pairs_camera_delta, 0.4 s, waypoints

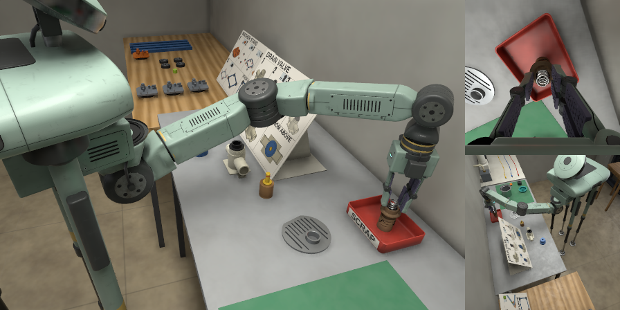R 386 106 769, -2 83 56, 97 14 -18, 28. Base. Camera 611, 2 -83 -56

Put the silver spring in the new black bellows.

position x=+0 y=+0 z=+0 grip=-15 | base forward=+0 left=+0 turn_left=+0.0
